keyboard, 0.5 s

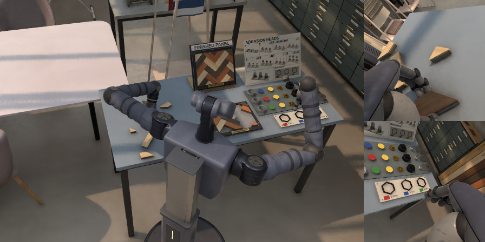R 637 1170 1288, 0 100 0, 52 0 85, 96, tips 15 -12 123, 21 106 124, 4 106 125, -13 107 122, -28 104 102. L -136 1511 1438, 0 100 0, 28 0 96, 31, tips 15 -22 124, 24 -68 125, 7 -69 125, -10 -40 64, -21 -39 58. Base. Camera 1530, 3 72 69, 100 -5 0

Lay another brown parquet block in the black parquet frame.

L> d26 r34 s2 q7 x15 index 0 1 -1 middle 0 1 -1 ring 0 0 -5 little 0 -1 -3
